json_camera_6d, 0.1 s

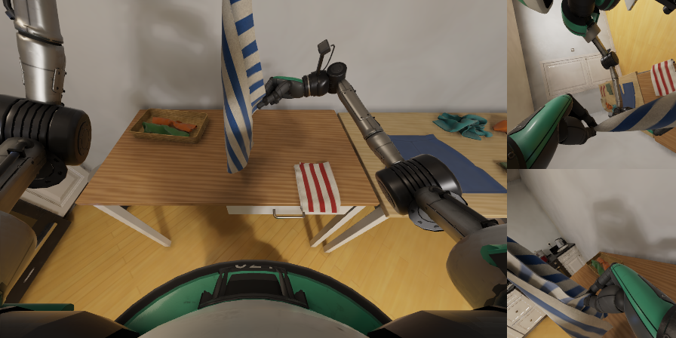R 19 -202 517, -76 65 3, -56 -67 49, 0, tips 14 40 126, 16 53 126, 6 45 63, -10 43 56, -22 42 51. L -34 -306 265, 57 -16 80, -73 -54 41, 0, tips 10 -43 124, 18 -49 125, 6 -45 63, -10 -43 56, -22 -42 51. Base. Head 0 52. Camera 1438, 0 -60 -80
{"right": {"position": [0.019, -0.202, 0.517], "rotation": [-0.334, -0.357, -0.872, -0.558, -0.671, 0.488], "gripper": 0.000, "thumb": [0.014, 0.040, 0.126], "index": [0.016, 0.053, 0.126], "middle": [0.006, 0.045, 0.063], "ring": [-0.010, 0.043, 0.056], "little": [-0.022, 0.042, 0.051]}, "left": {"position": [-0.034, -0.306, 0.265], "rotation": [-0.370, 0.823, 0.431, -0.731, -0.544, 0.411], "gripper": 0.000, "thumb": [0.010, -0.043, 0.124], "index": [0.018, -0.049, 0.125], "middle": [0.006, -0.045, 0.063], "ring": [-0.010, -0.043, 0.056], "little": [-0.022, -0.042, 0.051]}, "base": [0.000, 0.000, 0.000], "head": [-0.001, 0.906]}

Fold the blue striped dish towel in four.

{"right": {"position": [0.037, -0.211, 0.515], "rotation": [-0.406, -0.244, -0.881, -0.617, -0.638, 0.461], "gripper": 0.000, "thumb": [0.017, 0.063, 0.117], "index": [0.021, 0.031, 0.116], "middle": [0.006, 0.045, 0.062], "ring": [-0.010, 0.042, 0.056], "little": [-0.021, 0.041, 0.051]}, "left": {"position": [-0.021, -0.286, 0.259], "rotation": [-0.374, 0.838, 0.398, -0.749, -0.526, 0.403], "gripper": 0.000, "thumb": [0.017, -0.062, 0.117], "index": [0.020, -0.032, 0.117], "middle": [0.006, -0.045, 0.063], "ring": [-0.010, -0.043, 0.056], "little": [-0.022, -0.042, 0.051]}, "base": [0.000, 0.000, 0.000], "head": [0.000, 0.905]}
